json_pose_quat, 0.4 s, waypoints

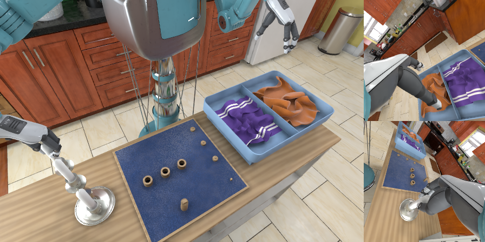R 246 -607 246, 1 2 -100, 75 66 2, 11, tips 15 34 124, 24 60 125, 7 60 124. L 448 127 372, 0 0 -100, -100 0 0, 96, tips 15 12 123, 21 -106 124, 4 -106 125. Base. Camera 702 -559 713, -46 46 -75, 69 72 2
{"right": {"position": [0.246, -0.607, 0.246], "rotation": [0.001, 0.409, 0.912, 0.009], "gripper": 0.011, "thumb": [0.015, 0.034, 0.124], "index": [0.024, 0.060, 0.125], "middle": [0.007, 0.060, 0.124]}, "left": {"position": [0.448, 0.127, 0.372], "rotation": [0.000, 0.707, -0.707, 0.000], "gripper": 0.096, "thumb": [0.015, 0.012, 0.123], "index": [0.021, -0.106, 0.124], "middle": [0.004, -0.106, 0.125]}, "base": [0.000, 0.000, 0.000]}

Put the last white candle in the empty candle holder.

{"right": {"position": [0.246, -0.608, 0.245], "gripper": 0.017, "thumb": [0.015, 0.031, 0.124], "index": [0.024, 0.062, 0.125], "middle": [0.007, 0.064, 0.125]}, "left": {"position": [0.448, 0.126, 0.372]}}
